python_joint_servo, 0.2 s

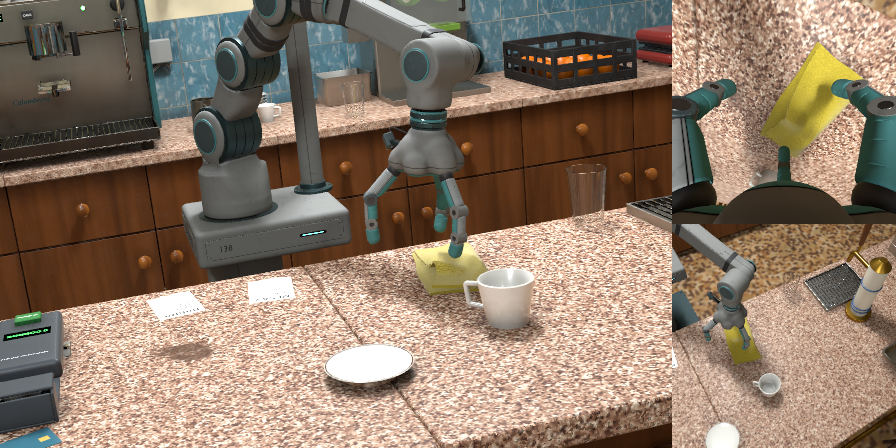R joints -30 33 3 75 -6 74 -48, 609 226 69, -3 -12 -99, 19 97 -13, 143, tips 0 -81 179, 70 40 179, -71 41 179. Camera 2133 -263 561, -94 21 -28, 25 96 -10
arm.servo_j([-0.517, 0.583, 0.050, 1.306, -0.098, 1.290, -0.832])
arm.gripper.move(0.143)
arm.move_thumb(0.000, -0.081, 0.179)
arm.move_index(0.070, 0.040, 0.179)
arm.move_middle(-0.071, 0.041, 0.179)

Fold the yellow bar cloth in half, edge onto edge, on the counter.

arm.servo_j([-0.531, 0.595, 0.073, 1.329, -0.170, 1.283, -0.815])
arm.gripper.move(0.128)
arm.move_thumb(0.000, -0.077, 0.179)
arm.move_index(0.060, 0.034, 0.179)
arm.move_middle(-0.062, 0.035, 0.179)
